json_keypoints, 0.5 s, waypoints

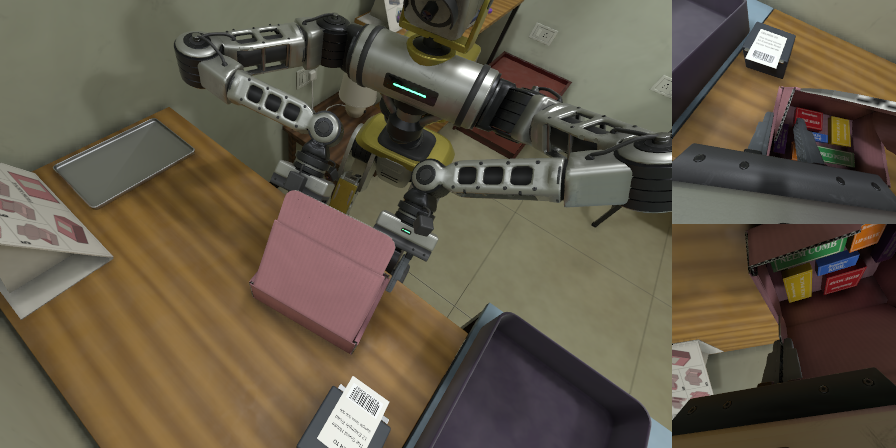R 445 -92 938, 72 0 -70, 2 100 2, 2. L 443 128 935, 72 1 -70, 2 -100 1, 30. Base. Camera 753 133 1500, -54 -20 -82, -48 87 11
{"right": {"points": [358.9, -91.6, 1021.6, 444.5, -102.4, 937.5, 444.9, -80.7, 937.9]}, "left": {"points": [356.8, 127.0, 1018.6, 443.6, 103.0, 935.5, 442.5, 152.7, 934.8]}, "base": [0.0, 0.0, 0.000]}

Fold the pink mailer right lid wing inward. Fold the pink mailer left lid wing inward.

{"right": {"points": [359.2, -91.8, 1020.5, 444.9, -102.4, 936.5, 445.3, -82.0, 936.8]}, "left": {"points": [354.6, 173.8, 1077.6, 416.0, 130.9, 980.6, 414.0, 179.6, 970.5]}, "base": [0.0, 0.1, 0.000]}
